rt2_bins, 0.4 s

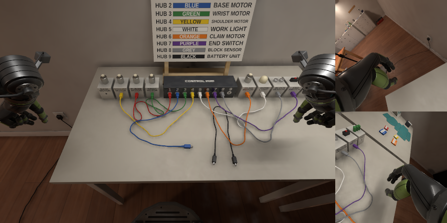R 383 -429 144, 3 0 -100, -1 -100 0, 22, tips 15 28 124, 24 66 125, 6 65 125, -10 40 66, -22 39 60. L 382 412 143, 3 -1 -100, -2 -100 0, 23, tips 15 -28 124, 23 -65 125, 6 -66 125, -10 -40 66, -22 -40 59. Base. Head 0 52. Camera 96 1 551, 62 0 -79, 0 -100 0

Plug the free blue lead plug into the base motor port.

0 128 128 128 128 128 128 196 128 128 128 128 128 128 128 128 128 128 128 128 128 128 128 124 65 122 128 128 87 195 128 128 128 128 128 128 128 128 128 128 128 128 128 128 128 128 128 128 128 128
